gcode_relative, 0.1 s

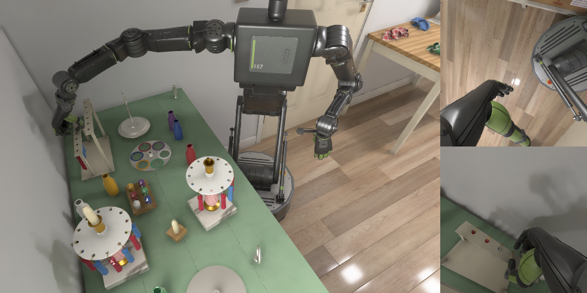R 347 -753 903, -13 21 -97, 48 -84 -25, 11, tips 17 28 106, 17 66 108, 6 43 74, -10 40 66, -21 39 59. L 84 267 698, -78 7 -62, -62 -20 76, 96, tips 15 12 123, 21 -106 124, 4 -106 125, -13 -107 122, -28 -104 102. Base. Camera 1026 -65 1630, -68 -10 -73, -13 99 -1

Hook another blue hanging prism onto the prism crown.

T1 G91 G1 X0.7 Y-0.8 Z-2.9
